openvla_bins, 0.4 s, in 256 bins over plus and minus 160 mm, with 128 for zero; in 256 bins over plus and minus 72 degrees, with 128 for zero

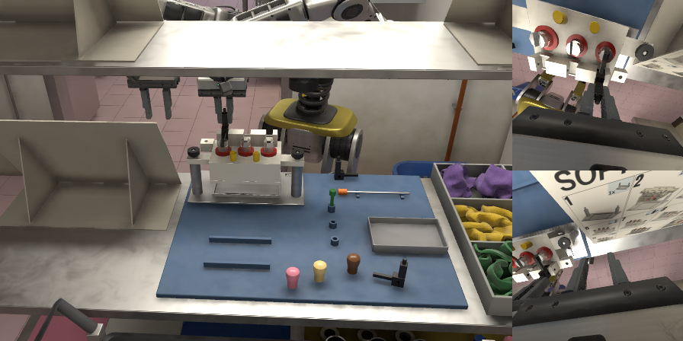R -231 -136 1191, 2 84 54, -100 -2 7, 36. L -76 -130 1234, 2 76 65, -100 -2 6, 13. Base. Camera 1637, -2 -84 -54

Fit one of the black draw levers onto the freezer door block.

128 128 128 128 128 128 83 128 129 129 128 129 129 0 128 128 128
